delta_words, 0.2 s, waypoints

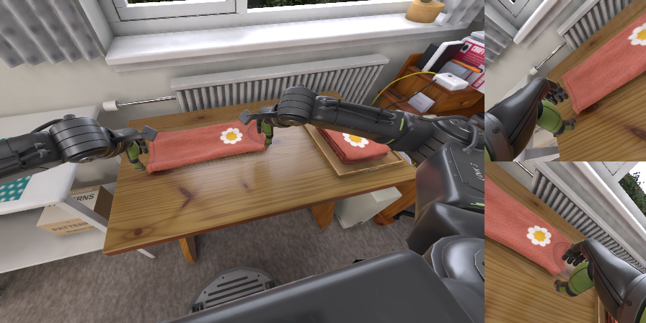R 69 419 433, -1 100 5, -22 -6 97, 46, tips 15 16 124, 21 77 125, 4 77 125, -12 78 121, -27 80 109. L -289 417 342, -2 100 5, 24 6 -97, 46, tips 15 -16 124, 21 -77 125, 4 -78 125, -13 -78 122, -28 -80 109. Base. Head -14 52. Camera 508, 0 78 62, 100 0 0

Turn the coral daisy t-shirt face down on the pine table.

R right 2 tipaway 0t500500500i500501500m500501500r500500500l500500500 L right 2 tipaway 0t500501500i500500500m500500500r500501500l500501500 B504511477 E497500
